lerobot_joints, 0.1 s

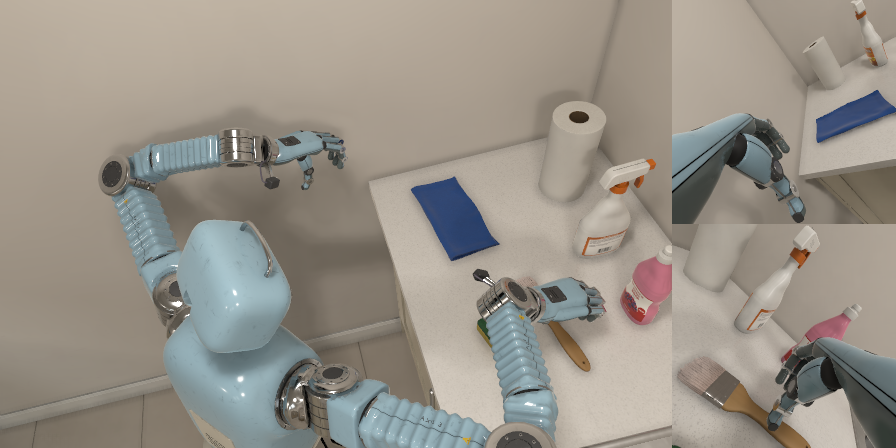R joints 70 109 -66 125 53 -64 85, 507 -432 977, -1 0 -100, 83 -56 0, 47, tips 16 58 128, 25 121 128, 6 121 127, -11 121 122, -27 124 106. L joints 92 86 -48 127 82 -73 52, 506 140 1123, 0 0 -100, -95 30 0, 79, tips 16 -42 127, 24 -138 127, 7 -137 127, -11 -138 122, -28 -141 106. Torso joints 320. Camera -105 -480 1991, 45 45 -77, 56 -82 -15
{"right_j1.pos": 69.8, "right_j2.pos": 109.5, "right_j3.pos": -66.1, "right_j4.pos": 125.2, "right_j5.pos": 53.1, "right_j6.pos": -64.4, "right_j7.pos": 85.1, "right_grip.pos": 43, "right_thumb_x.pos": 16.1, "right_thumb_y.pos": 57.8, "right_thumb_z.pos": 127.7, "right_index_x.pos": 24.8, "right_index_y.pos": 120.8, "right_index_z.pos": 127.6, "right_middle_x.pos": 6.5, "right_middle_y.pos": 120.9, "right_middle_z.pos": 127.3, "right_ring_x.pos": -11.2, "right_ring_y.pos": 121.2, "right_ring_z.pos": 122.2, "right_little_x.pos": -27.3, "right_little_y.pos": 124.5, "right_little_z.pos": 106.4, "left_j1.pos": 91.9, "left_j2.pos": 86.4, "left_j3.pos": -48.1, "left_j4.pos": 127.0, "left_j5.pos": 82.3, "left_j6.pos": -72.6, "left_j7.pos": 51.7, "left_grip.pos": 73, "left_thumb_x.pos": 16.4, "left_thumb_y.pos": -42.0, "left_thumb_z.pos": 127.5, "left_index_x.pos": 24.5, "left_index_y.pos": -137.7, "left_index_z.pos": 126.9, "left_middle_x.pos": 6.8, "left_middle_y.pos": -137.2, "left_middle_z.pos": 127.1, "left_ring_x.pos": -11.4, "left_ring_y.pos": -137.9, "left_ring_z.pos": 122.2, "left_little_x.pos": -27.8, "left_little_y.pos": -140.7, "left_little_z.pos": 106.4, "t1.pos": 320.5}

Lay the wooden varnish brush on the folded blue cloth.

{"right_j1.pos": 69.2, "right_j2.pos": 109.2, "right_j3.pos": -66.5, "right_j4.pos": 125.3, "right_j5.pos": 52.1, "right_j6.pos": -64.1, "right_j7.pos": 86.0, "right_grip.pos": 43, "right_thumb_x.pos": 16.2, "right_thumb_y.pos": 57.5, "right_thumb_z.pos": 127.8, "right_index_x.pos": 24.8, "right_index_y.pos": 121.0, "right_index_z.pos": 127.6, "right_middle_x.pos": 6.5, "right_middle_y.pos": 120.8, "right_middle_z.pos": 127.4, "right_ring_x.pos": -11.2, "right_ring_y.pos": 121.1, "right_ring_z.pos": 122.2, "right_little_x.pos": -27.2, "right_little_y.pos": 125.1, "right_little_z.pos": 106.1, "left_j1.pos": 91.9, "left_j2.pos": 86.4, "left_j3.pos": -48.1, "left_j4.pos": 127.0, "left_j5.pos": 82.2, "left_j6.pos": -72.6, "left_j7.pos": 51.7, "left_grip.pos": 73, "left_thumb_x.pos": 16.2, "left_thumb_y.pos": -41.0, "left_thumb_z.pos": 127.0, "left_index_x.pos": 24.4, "left_index_y.pos": -137.8, "left_index_z.pos": 126.9, "left_middle_x.pos": 6.9, "left_middle_y.pos": -137.9, "left_middle_z.pos": 127.6, "left_ring_x.pos": -11.4, "left_ring_y.pos": -138.1, "left_ring_z.pos": 122.1, "left_little_x.pos": -27.8, "left_little_y.pos": -141.2, "left_little_z.pos": 106.6, "t1.pos": 320.5}
